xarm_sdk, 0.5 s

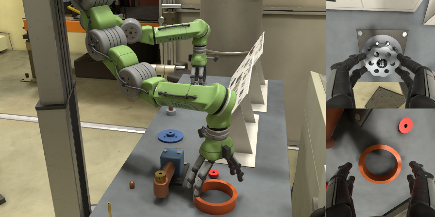R 422 -570 67, 0 0 -100, 92 39 0, 126, tips 18 -74 147, 18 74 146, -18 74 147, -18 -74 147. L 499 197 83, -1 0 -100, -34 -94 0, 68, tips 19 44 147, 18 -40 146, -18 -40 147, -18 44 147. Base. Camera 220 -1441 699, 6 91 -41, 100 -8 -2
right.set_servo_cartesian([421.8, -569.7, 66.9, -180.0, 0.2, 112.9])
right.set_gripper_position(850)
right.move_thumb(18.3, -73.7, 146.7)
right.move_index(18.4, 74.4, 146.4)
right.move_middle(-18.4, 74.2, 146.6)
right.move_ring(-18.4, -74.1, 146.8)
left.set_servo_cartesian([498.6, 197.2, 83.5, 179.7, 0.4, -19.7])
left.set_gripper_position(460)
left.move_thumb(18.8, 43.7, 146.7)
left.move_index(18.4, -40.5, 146.4)
left.move_middle(-18.4, -40.5, 146.6)
left.move_ring(-18.4, 43.6, 146.6)
base.move(0.0, 0.0, 0.0)

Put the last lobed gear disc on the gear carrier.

right.set_servo_cartesian([421.6, -569.8, 67.0, -180.0, 0.2, 112.9])
right.move_thumb(18.4, -73.7, 146.8)
right.move_index(18.4, 74.3, 146.5)
right.move_middle(-18.4, 74.4, 146.3)
right.move_ring(-18.4, -74.2, 146.5)
left.set_servo_cartesian([498.5, 197.5, 74.2, 179.7, 0.4, -19.7])
left.set_gripper_position(359)
left.move_thumb(18.8, 30.7, 145.7)
left.move_index(18.4, -18.8, 143.0)
left.move_middle(-18.4, -18.0, 142.8)
left.move_ring(-18.4, 18.9, 143.3)
base.move(0.0, -0.1, 0.0)
